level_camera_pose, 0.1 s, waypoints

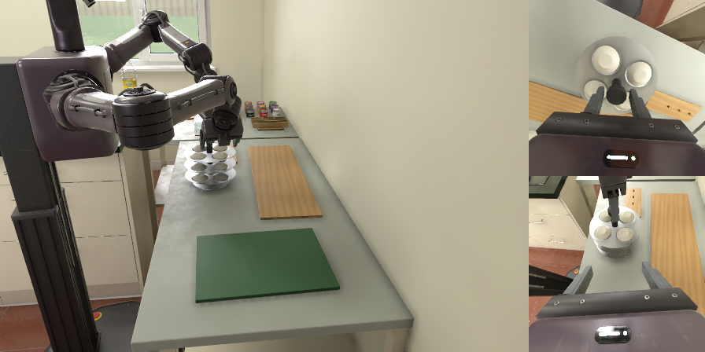R -135 401 1093, -20 71 67, 96 0 29, 90. L -192 447 1285, 0 100 0, -39 0 92, 45. Base. Camera 1474, 1 42 91, 100 -1 0
R466600523480571567596500529090 L452612571500600500461500592045 B500500500

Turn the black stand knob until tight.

L452612571500600500413500550045
